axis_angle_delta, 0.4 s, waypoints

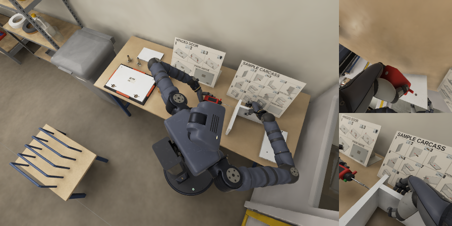R 524 57 113, -22 35 -91, 74 67 7, 49, tips 15 15 124, 21 79 125, 4 79 125, -12 80 121, -28 81 109. L 378 250 97, 60 -80 -3, 51 34 79, 27, tips 39 -28 121, 18 -75 125, 3 -65 124, -12 -62 121, -27 -67 109. Base. Camera -95 -177 1282, 11 40 -91, 86 -50 -11

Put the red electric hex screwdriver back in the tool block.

right position: 0.3 -0.5 1.4; rotation: 0.54 0.41 0.74 0.1; gripper: 4.9; thumb: 0.0 0.0 0.0; index: 0.0 0.0 0.0; middle: -0.1 0.0 0.0; ring: 0.0 0.0 0.0; little: 0.0 0.0 0.0
left position: -1.6 3.4 3.7; rotation: 0.92 0.07 -0.38 8.4; gripper: 1.2; thumb: -0.8 -3.9 -1.9; index: 0.3 3.1 -0.9; middle: 0.1 1.0 -0.4; ring: 0.0 0.0 0.0; little: 0.0 0.0 0.0
base: 0.0 0.0 0.0
